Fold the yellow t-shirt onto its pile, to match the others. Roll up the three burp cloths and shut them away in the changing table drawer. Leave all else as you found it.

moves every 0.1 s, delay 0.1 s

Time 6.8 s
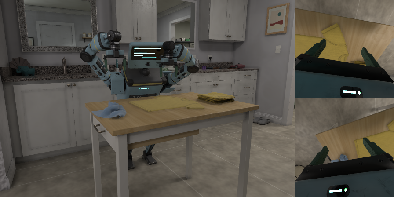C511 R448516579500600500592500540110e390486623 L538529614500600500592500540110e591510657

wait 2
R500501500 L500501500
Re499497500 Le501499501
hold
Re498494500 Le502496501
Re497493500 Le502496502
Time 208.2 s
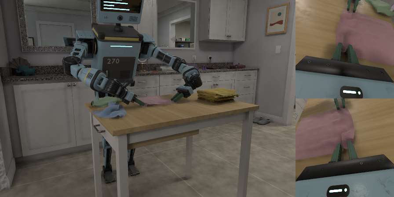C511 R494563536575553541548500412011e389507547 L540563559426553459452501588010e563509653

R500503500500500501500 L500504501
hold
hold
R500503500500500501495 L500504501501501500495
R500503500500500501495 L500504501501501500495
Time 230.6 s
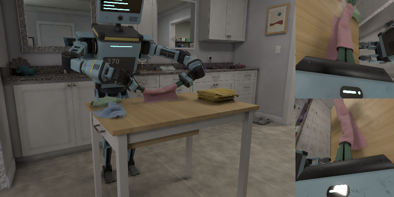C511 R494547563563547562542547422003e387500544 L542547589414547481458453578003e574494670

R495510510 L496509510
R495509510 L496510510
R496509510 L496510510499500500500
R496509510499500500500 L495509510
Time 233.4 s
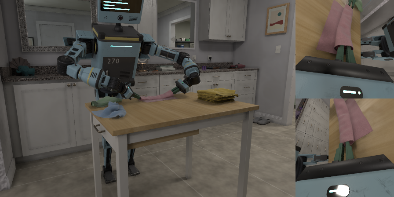C511 R485560574563548561543544421008e378505547 L540559604415548480457456579008e574496682

R495496495 L510496502
R495495494 L511495502
R494495494 L511495503
R493495495 L511495503
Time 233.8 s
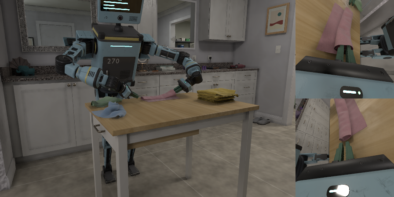C511 R482558572563548561543544421008e376504547 L545557605415548480457456579008e575495683

R494495495e495494498 L510495502
R494495494e495493498 L509496502
R495495495 L509496503
R496496496 L508497502
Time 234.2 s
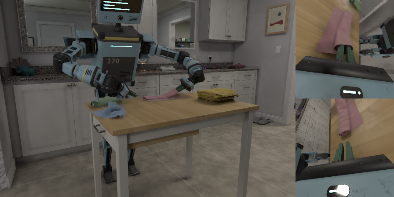C511 R480555570563548561543544421008e373502546 L549555606415548480457456579008e575494683

R497497497 L505498502
R498499498 L502499501
hold
R500500500
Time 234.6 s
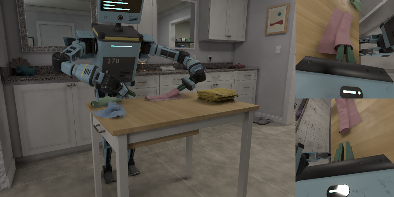C511 R479555569563548561543544421008e373501546 L551554607415548480457456579008e575494683

L500500500
R501500500
R506500501497500498500
R512501501494500496500 L500501500
R516501502492500496500
R519502502491500496500 L500501500
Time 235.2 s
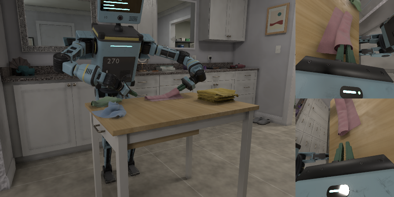C511 R483555569565550557544536418008e375502546 L551555607415548480457456579008e575494683

R522502502490500495500 L500501500
R523502502490500495500 L500502501
R524502503490500495500 L500502501
R524502503490500495500 L500502500
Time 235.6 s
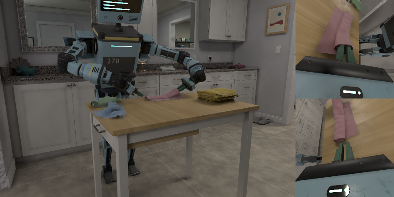C511 R493556570569552550547520414008e382502545 L551555607415548480457456579008e575494683

R524502502491500495500 L500502500
R523502502492500495500e519497499 L500502500
R521503503492500496500e518497499 L500502500
R518503503494500497500e516498500 L500502500
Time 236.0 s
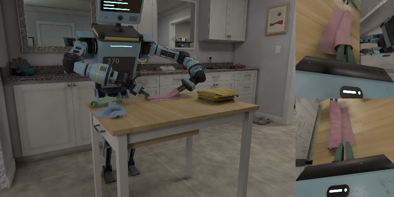C511 R503557572573553543548505413008e391502545 L551556607415548480457456579008e575495683

R514503502496501498500e513500501
R510503502497501499500e509500502 L500502500
R507504503498500499500e507502502
R505506502e506504502 L500502500
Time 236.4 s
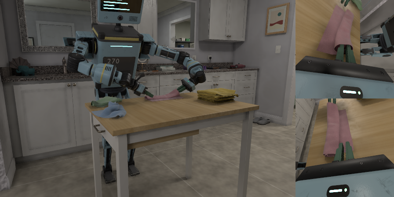C511 R508558573574554540548500412008e396502546 L551557607415548480457456579008e575495683

R504508502e505506503 L500502501
R504507502e505506503 L500501500
R503508502e504506503 L500501500
R503509502
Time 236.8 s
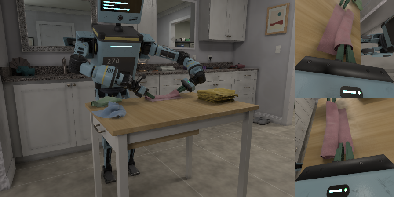C511 R510562574574554540548500412008e397505547 L551558607415548480457456579008e575496683

R503506502 L500501500
R502505501
hold
hold
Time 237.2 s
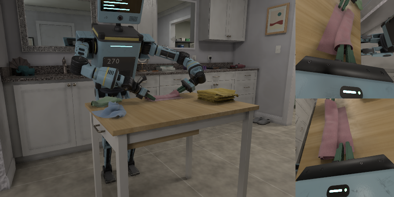C511 R511563574574553540548500412008e398506548 L551558607415548480457456579008e575496683

L502500500
L503500501
L505500502
L506500502
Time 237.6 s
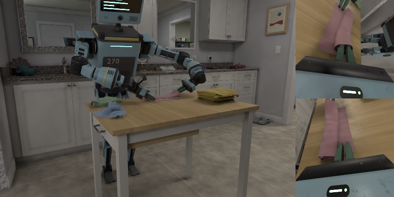C511 R511563574575553540548500412008e398506548 L552558607415548480457457579008e575496683

L507499502
L507499502
L507499502
L507499502
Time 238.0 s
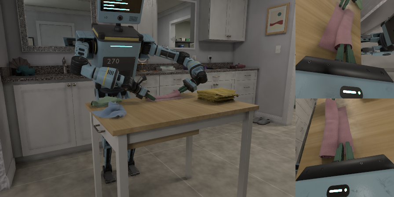C511 R511563574575553540548500412008e398506548 L555558608415548480457456579008e575496683

L508498502
L509498502
L509497502
L509496502
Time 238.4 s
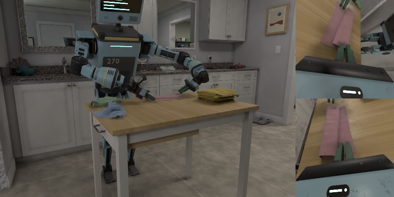C511 R511563574575553540548500412008e398506548 L558556610415548480457456579008e575495682

L509496502
L508496502
L507496502
L506497502
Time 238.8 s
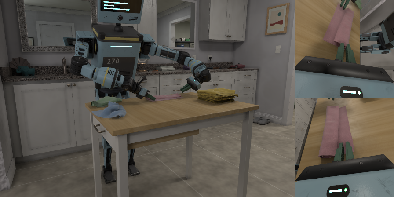C511 R511563574575553540548500412008e398506548 L562555610415548480457457579008e575495682

Le501497497
L501500500
hold
hold
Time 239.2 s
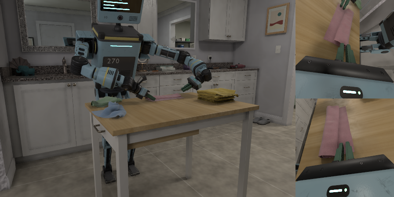C511 R511563574575553540548500412008e398506549 L563554611415548480457456579008e575494682

R499501500 L500496499500500500511
R498499500 L499491497500500500521
R497496499 L499487496
R496494499 L499485496500500500512
R496493499 L499483496
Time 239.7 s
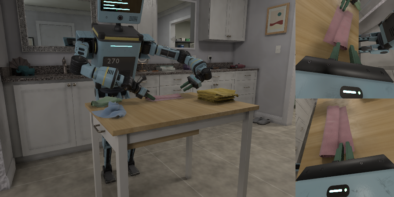C511 R510562574574553540548500412008e397505548 L562550610415548480457456579035e576492683

R496492499500500500504 L498481495500500500510
R494492499 L498480494
R491492499500500500507 L498480495500500500510
R487490499 L499479495
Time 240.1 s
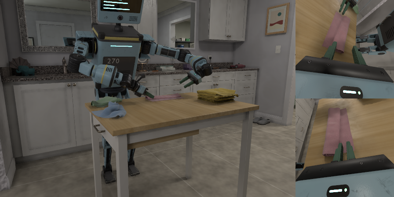C511 R508559574574553540548500412015e394501546 L562542607415548480456457579055e576489684

R484488500500500500504 L498479495500500501510
R482488500 L498479495
R481487499501500500504 L499479495500501500510
R480488500 L499481495
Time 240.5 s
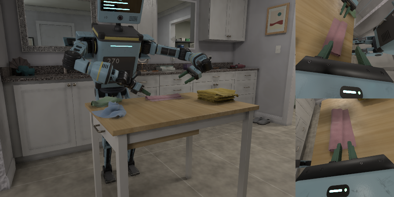C511 R501554573575553540547500412023e387497544 L561532605415548480457456579076e577486684

R479488500500499500503 L498482495500500500510
R481489500e482488497 L499485496e502492500
R483490500500500500504 L499486497500500500509
R487492500 L499489497
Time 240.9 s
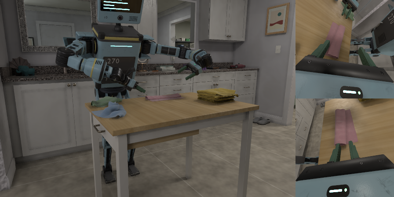C511 R491548573574553540548500412030e379491542 L560524603415548480457456579100e577483684

R490494500 L500491498
R494497500 L500495499
hold
R500500501
